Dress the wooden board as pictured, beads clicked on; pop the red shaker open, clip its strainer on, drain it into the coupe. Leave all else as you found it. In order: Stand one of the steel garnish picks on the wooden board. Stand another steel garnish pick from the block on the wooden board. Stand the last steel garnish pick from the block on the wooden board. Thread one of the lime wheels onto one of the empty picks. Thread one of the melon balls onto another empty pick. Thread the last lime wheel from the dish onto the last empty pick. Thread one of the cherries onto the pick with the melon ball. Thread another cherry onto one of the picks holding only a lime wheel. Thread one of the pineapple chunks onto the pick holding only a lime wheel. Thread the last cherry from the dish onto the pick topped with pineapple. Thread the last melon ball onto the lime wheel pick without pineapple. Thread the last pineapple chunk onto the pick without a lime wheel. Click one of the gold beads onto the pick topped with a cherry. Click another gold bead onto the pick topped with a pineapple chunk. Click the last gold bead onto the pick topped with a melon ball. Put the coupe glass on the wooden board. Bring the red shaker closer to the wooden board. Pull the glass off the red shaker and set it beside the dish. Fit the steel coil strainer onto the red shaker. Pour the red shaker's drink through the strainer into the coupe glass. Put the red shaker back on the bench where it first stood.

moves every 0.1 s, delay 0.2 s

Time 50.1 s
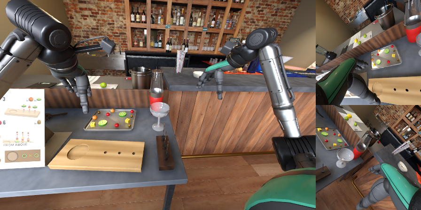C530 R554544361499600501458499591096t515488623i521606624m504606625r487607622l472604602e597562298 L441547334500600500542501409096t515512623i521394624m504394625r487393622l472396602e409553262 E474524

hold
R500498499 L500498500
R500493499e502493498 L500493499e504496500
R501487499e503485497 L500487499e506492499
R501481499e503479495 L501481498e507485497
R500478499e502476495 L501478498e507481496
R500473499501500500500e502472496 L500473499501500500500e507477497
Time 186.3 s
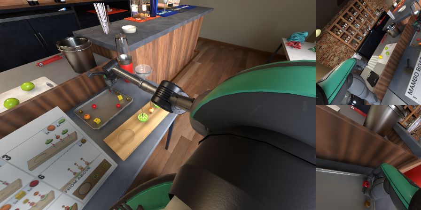C547 R425619394495600496449501586008t515530625i515562626m507544568r490540560l479540554e509570324 L368513215468593519541531414096t515512623i521394624m504394625r487393622l472396602e429522126 E457546

R503477498500497500500m500501498r499501499l500501499
R507477495500495500500
R514478488500490500500
R522479481500486500500
R529480476500483500500e543510506
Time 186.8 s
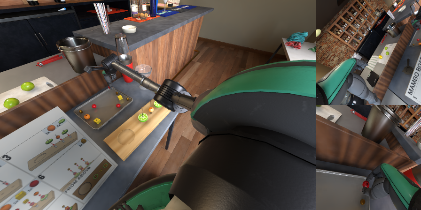C547 R426611393495600496445501584009t515530625i515562626m507545565r490542558l478541552e512570326 L368513215468593519541531414096t515512623i521394624m504394625r487393622l472396602e429522126 E457546

R533480473499482500500
R536480471499481500500
R536480471499480500500
R536479472499480500500
R536478474499481500500
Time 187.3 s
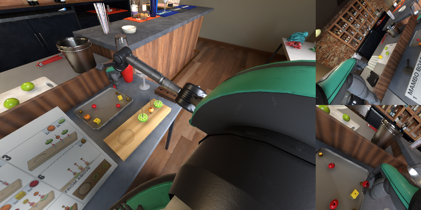C547 R441600380496600495423500564009t515530625i515562626m507545565r490542558l478541552e534575328 L367513215468593519541531414096t515512623i521394624m504394625r487393622l472396602e429522126 E457546

R537478475499481500500
R538478476498481500500
R539479476498481500500
R539481475499480500500
R540484474499480500500
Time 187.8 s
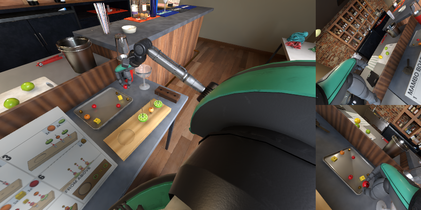C547 R461589366497600495406499534009t515530625i515562626m507545565r490542558l478541552e555572327 L368513215469593519541531414096t515512623i521394624m504394625r487393622l472396602e429522126 E457546

R541486474499481499500
R541491474499481499500
R539496475498482499500
R532501480498485499500
R522505487499488499500
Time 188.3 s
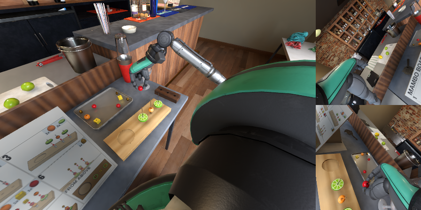C547 R482581352499600495400499500009t515530625i515562626m507545565r490542558l478541552e575565322 L367513215468593519541531414096t515512623i521394624m504394625r487393622l472396602e429522126 E457546

R512510493499492499500
R506512497499496499500
R503509499
Rt502508498m500500501
R500500500
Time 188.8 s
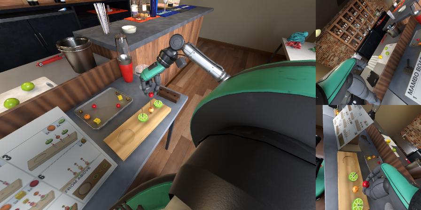C547 R493585345502600494402500482009t515530625i515562626m507545565r490542558l478541552e581567315 L368513215468593519541531414096t515512623i521394624m504394625r487393622l472396602e429522126 E457546

hold
hold
R498504500
R497509500
R498510500
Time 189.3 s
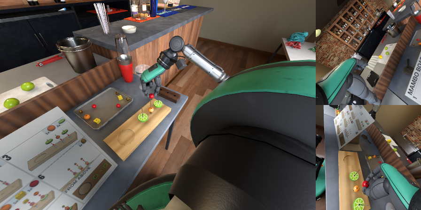C547 R493586345502600493402501481009t516529625i515562626m507545565r490542558l478541552e581567315 L368513215468593519541531414096t515512623i521394624m504394625r487393622l472396602e429522126 E457546

R499508500
R500505500
hold
hold
hold
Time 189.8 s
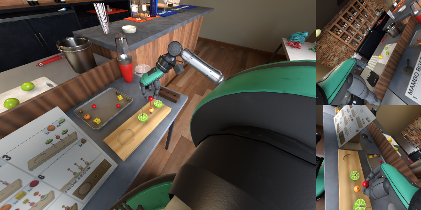C547 R492590345502600493402501481009t516529625i515562626m507545565r490542558l478541552e581568314 L368513215468593519541531414096t515512623i521394624m504394625r487393622l472396602e429522126 E457546

R500509500
R500519500
R500526500
R500527500
R500523500
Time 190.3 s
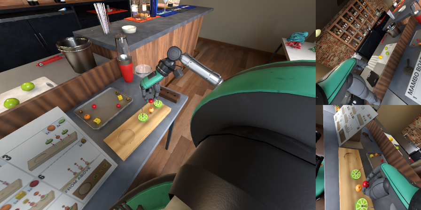C547 R492597345502600493402501481009t516529625i515562626m507545565r490542558l478541552e582571312 L368513215468593519541531414096t515512623i521394624m504394625r487393622l472396602e429522126 E457546

R500517499
R500509500
R500502500
hold
hold
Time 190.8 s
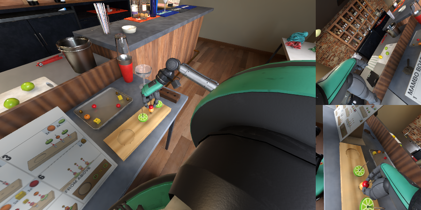C547 R492604345502600493402501481009t516529625i515562626m507545565r490542558l478541552e582573310 L368513215468593519541531414096t515512623i521394624m504394625r487393622l472396602e429522126 E457546

Rt500506498i501493498
Rt500502499i500498499
Rt500499500i500501500
Rt500499500i500502500
Rt500498500i500502500
Rt500498500i499502500
Rt500495500i499506500m500500501r500500501l500500501
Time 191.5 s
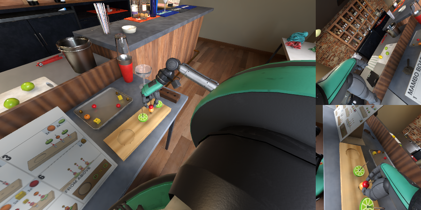C547 R492604345502600493402501481012t516528625i515564626m507545566r490542558l478541552e582573310 L368513215468593519541531414096t515512623i521394624m504394625r487393622l472396602e429522126 E457546

Rt500498500m500500502r500498503l500500503
Ri500503500m500499506r500499506
Rl500500503
R500498500m499499505r500500504l501498503
R500490500i500499499l501498503
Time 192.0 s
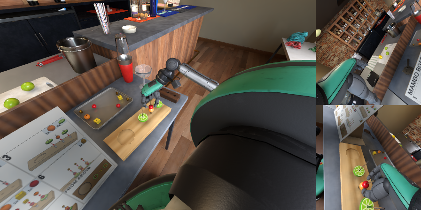C547 R492604345502600493402501481017t515524625i515569626m507544570r490540562l478541555e582573310 L368513215468593519541531414096t515512623i521394624m504394625r487393622l472396602e429522126 E457546

R500480500m500500502r500500502l501499503
R500467500
R499457500m500500501
R496457501
R491465502
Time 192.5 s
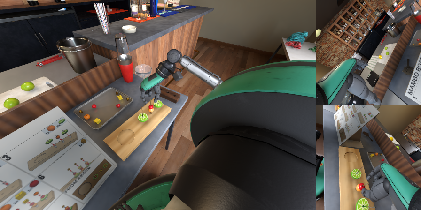C547 R492594345502600493402501481016t516525625i515568625m507543573r490540566l479539559e582570312 L368513215468593519541531414096t515512623i521394624m504394625r487393622l472396602e429522126 E457546

R481477503
R471488505
R461499506
R452507507
R448511508500499501500
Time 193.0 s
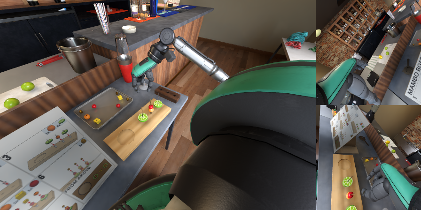C547 R482580347502600493402501481016t515525625i515568625m506543574r490540566l479539559e575564322 L368513215468593519541531414096t515512623i521394624m504394625r487393622l472396602e429522126 E457546

R447512508
R447513507
R447513507
R447513507
R447513507
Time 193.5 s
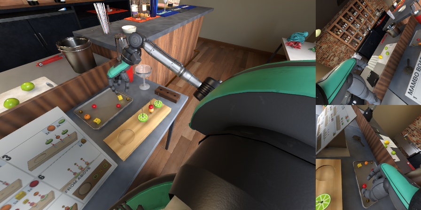C547 R455586351503600493402501480016t515525625i515568625m506543574r490540566l479539559e550569330 L368513215468593519541531414096t515512623i521394624m504394625r487393622l472396602e429522126 E457546

R447513507
R447513507
R448515507
R451518506500499501500
R460523505
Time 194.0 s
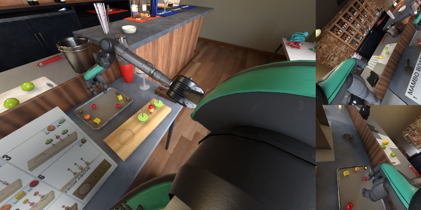C547 R427592355503600493402501480016t515525625i515568625m506543574r490540566l479539559e523568330 L368513215468593519541531414096t515512623i521394624m504394625r487393622l472396602e429522126 E457546

R471528503
R483527502
R492521500
R498512500
R500505499
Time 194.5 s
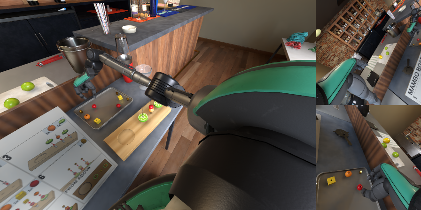C547 R411604358503600493402501479016t515525625i515568625m506543574r490540566l479539559e504563325 L368513215468593519541531414096t515512623i521394624m504394625r487393622l472396602e429522126 E457546

hold
R500501500
hold
R500501500500501500500t499499499i500502500
R500509500500503500500
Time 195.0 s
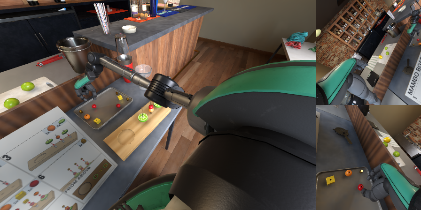C547 R411606358502600493402501479016t516525625i515568625m506543574r490540566l479539559e503563325 L368513215468593519541531414096t515512623i521394624m504394625r487393622l472396602e429522126 E457546

R500518501501505500500t500499500
R500524501501505500500
R500526501500504500500
R500523500
R501516500
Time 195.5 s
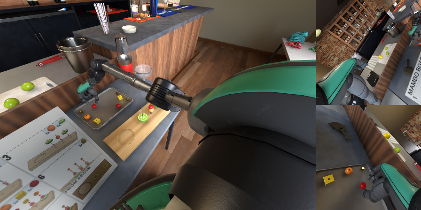C547 R411614358502600493401501485018t515523624i515570625m506543574r490540566l479539559e504566324 L368513215468593519541531414096t515512623i521394624m504394625r487393622l472396602e429522126 E457546

R501508500
R500502500
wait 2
Rt500506500i500496500
hold
Ri500496500
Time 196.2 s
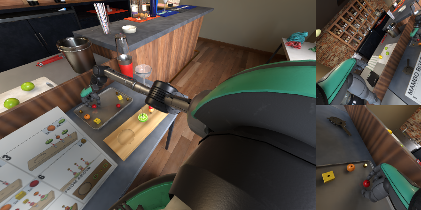C547 R411620358502600493401501486018t515524625i515570625m506543574r490540566l479539559e503568322 L368513215468593519541531414096t515512623i521394624m504394625r487393622l472396602e429522126 E457546

Rt500505500i500495500
hold
Rt500504500i500495500
Rt500503499i500496499
Rt500507498i501493498m500500497r500500497l500500497
hold
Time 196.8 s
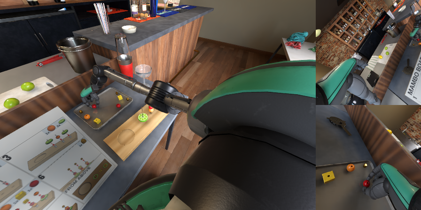C547 R411620358502600493401501486009t515531625i515565626m506543574r490540566l479539559e503568322 L368513215468593519541531414096t515512623i521394624m504394625r487393622l472396602e429522126 E457546

Rt500509498i501492498m500500497r500500497l501500497
Rt501509498m500500497r500500497l501501498
R500495500m500500497l501501498
R500486500t501508498m500500497r500500497l500500498
R501476500m500500497r500501497l500500498
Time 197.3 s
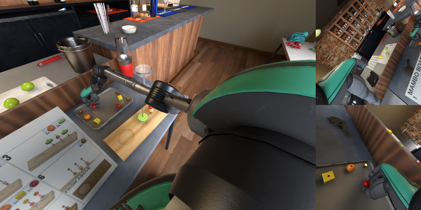C547 R411620358502600493401501486008t515531625i515564625m506544570r490540562l479540556e504568322 L368513215468593519541531414096t515512623i521394624m504394625r487393622l472396602e429522126 E457546

R503470500
R511466500
R522465500500499500500i501493498m500501498r500501499l500501499
R535469500
R545474500
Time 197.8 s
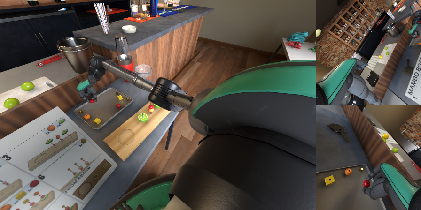C547 R413607358501600494401501486008t515531625i515564625m506544566r490541559l478540553e507567325 L368513215468593519541531414096t515512623i521394624m504394625r487393622l472396602e429522126 E457546

R552479500499499499500
R555482500e549503508
R555483500499499499500
R554483499
R554483499499498499500
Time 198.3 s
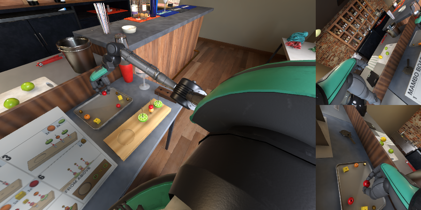C547 R439593358501600494401501485008t515531625i515564625m506545565r490542558l478541552e535571330 L367513215469593519541531414096t515512623i521394624m504394625r487393622l472396602e429522126 E457546

R555483500
R555482500
R554482499499499500500
R554483500
R555483500499498499500
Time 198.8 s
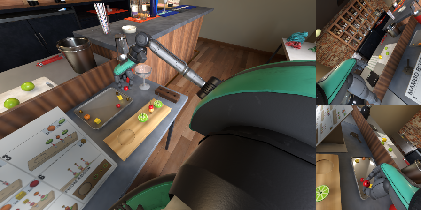C547 R465585357502600494401501484008t515531625i515564625m506545565r490542558l478541552e555568329 L367513215469593519541531414096t515512623i521394624m504394625r487393622l472396602e429522126 E457546

R553485500
R549490500
R541500499499499500500
R530512499
R519520501499499499500
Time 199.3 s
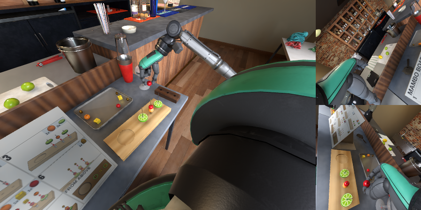C547 R493578357502600494402501482008t515531625i515564625m506545565r490542558l478541552e579559322 L367513215468593519541531414096t515512623i521394624m504394625r487393622l472396602e429522126 E457546

R510522501
R504516501
R501507500
hold
R500500500
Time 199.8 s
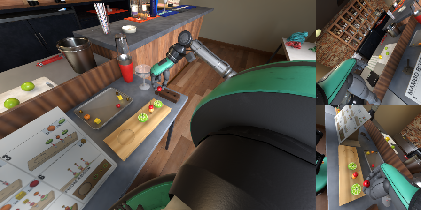C547 R502586357502600493402501481008t515531625i515564625m506545565r490542558l478541552e584563315 L368513215468593519541531414096t515512623i521394624m504394625r487393622l472396602e429522126 E457546

hold
R500502500
R499507500
R498510500
R499510500
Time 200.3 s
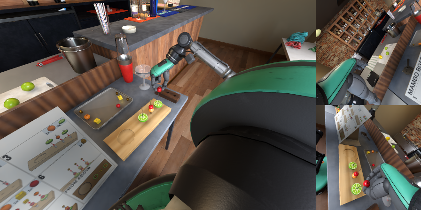C547 R502588357502600493402501481008t515531625i515564625m506545565r490542558l478541552e584564315 L368513215468593519541531414096t515512623i521394624m504394625r487393622l472396602e429522126 E457546

R500507500
hold
hold
hold
R500507500
R500516500
